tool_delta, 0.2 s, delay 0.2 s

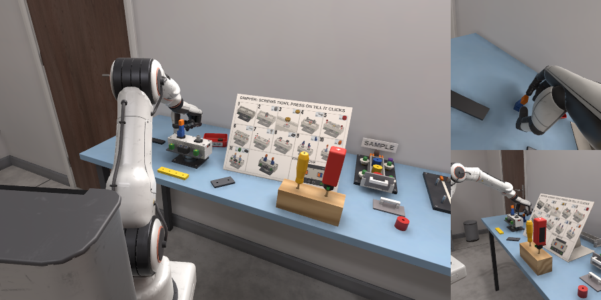R -177 527 1178, -2 100 10, 46 -8 88, 20, tips 24 37 155, 24 95 157, 9 62 105, -14 57 94, -30 55 84. Base. Camera 1391, 1 46 89, 100 -2 0

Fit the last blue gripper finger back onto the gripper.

R497497540500500500501t500499500i500500500m500500500r500500499l500501500 B500500500
